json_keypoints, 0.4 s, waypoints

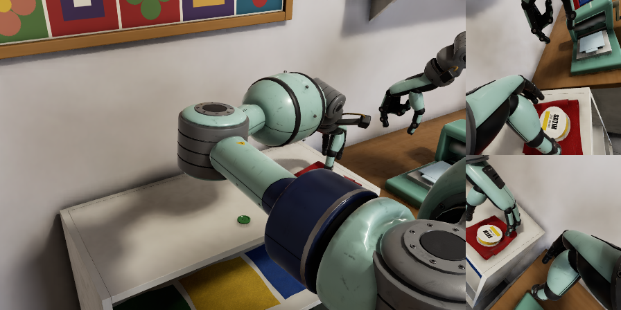R 529 -333 129, -1 0 -100, 96 29 -1, 28, tips 15 17 124, 15 76 126, 6 44 74, -10 41 66. L 554 -160 64, 0 0 -100, -58 81 0, 85, tips 15 3 124, 21 -96 126, 3 -96 125, -13 -97 121. Camera -82 498 566, 75 -46 -48, -52 -85 0
{"right": {"points": [529.6, -332.5, 249.1, 505.5, -339.5, 129.3, 551.5, -325.8, 128.9], "thumb": [14.7, 17.1, 124.2], "index": [14.7, 76.4, 125.5], "middle": [6.2, 43.7, 74.1], "ring": [-9.9, 40.6, 65.6]}, "left": {"points": [554.5, -159.5, 184.5, 523.9, -117.4, 64.4, 584.7, -202.3, 64.6], "thumb": [15.2, 3.2, 124.3], "index": [21.0, -96.2, 125.5], "middle": [3.5, -96.5, 125.0], "ring": [-12.9, -96.7, 121.4]}}

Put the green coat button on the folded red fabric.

{"right": {"points": [529.7, -331.9, 248.9, 505.6, -339.0, 129.1, 551.7, -325.3, 128.7], "thumb": [14.8, 17.1, 124.2], "index": [14.6, 76.2, 125.5], "middle": [6.1, 43.2, 74.2], "ring": [-9.9, 40.2, 65.3]}, "left": {"points": [553.9, -92.2, 205.6, 523.2, -50.2, 85.5, 584.1, -135.1, 85.6], "thumb": [15.3, 3.1, 124.4], "index": [20.9, -96.3, 125.5], "middle": [3.5, -97.1, 125.0], "ring": [-12.8, -96.6, 121.3]}}
